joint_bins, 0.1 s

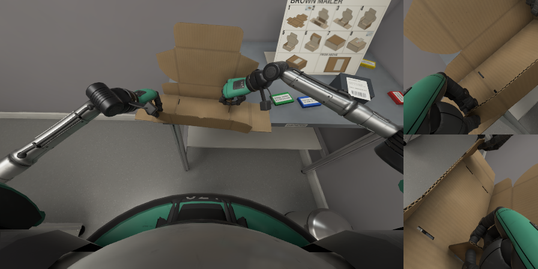R joints 52 45 -63 92 82 -52 -53, 507 -112 37, 23 -2 -97, 13 99 1, 0, tips 16 35 106, 20 49 107, 7 45 59, -10 43 56, -22 42 51. L joints 17 53 -33 123 34 -60 34, 443 167 62, 6 -8 -99, -95 29 -8, 0, tips 15 -39 124, 24 -52 126, 6 -53 125, -10 -42 56, -22 -41 51. Torso joints 325. Base. Head 0 57. Camera 86 1 515, 50 0 -87, 0 -100 0

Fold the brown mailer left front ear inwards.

128 128 128 128 128 128 128 0 128 128 128 128 128 128 128 128 128 128 128 128 128 128 128 134 128 124 123 138 130 111 0 128 128 128 128 128 128 128 128 128 128 128 128 128 128 128 128 128 128 128 128 128
